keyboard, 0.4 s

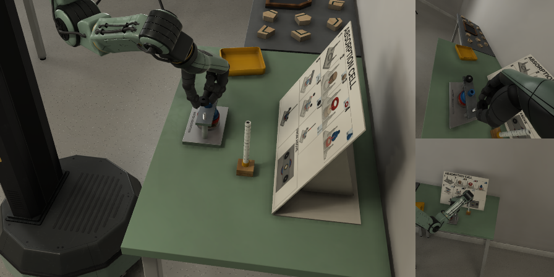R -17 713 972, 0 100 -1, 76 0 65, 21, tips 19 34 149, 31 74 150, 8 74 150, -13 51 67. Camera 851, -1 66 76, 100 1 0

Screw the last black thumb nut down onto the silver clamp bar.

> f18 w2 x15 thumb 0 -5 2 index 0 1 0
